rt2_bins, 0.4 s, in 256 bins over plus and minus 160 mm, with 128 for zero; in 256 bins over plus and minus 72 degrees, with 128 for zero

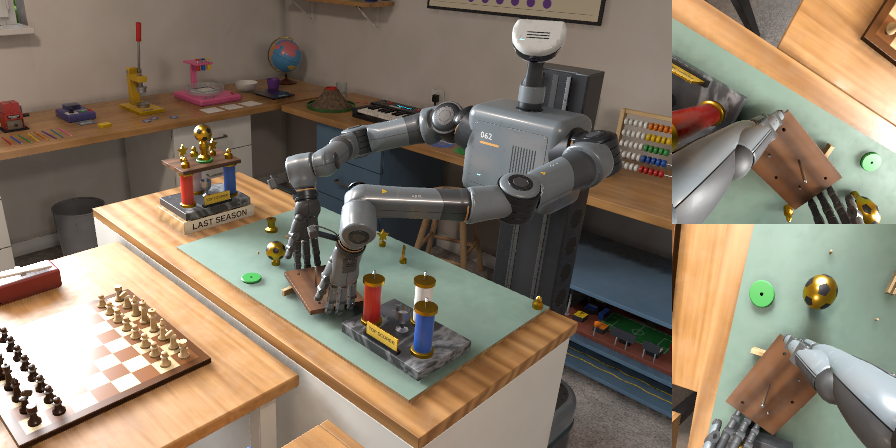R 612 -214 109, 34 86 -38, -13 -36 -92, 29, tips 59 103 74, 33 143 95, 6 153 101, -22 145 96. L 648 -124 111, -33 -86 -38, -13 -36 92, 29, tips 59 -103 74, 33 -143 95, 6 -153 101, -22 -145 96. Base. Camera 1521 832 799, -63 -67 -40, -73 68 2

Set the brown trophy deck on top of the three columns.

0 131 134 129 128 129 128 181 128 128 128 129 129 128 128 128 128 128 127 128 126 122 129 128 128 127 182 128 128 128 128 128 128 128 128 128 128 129 129 128 128 128
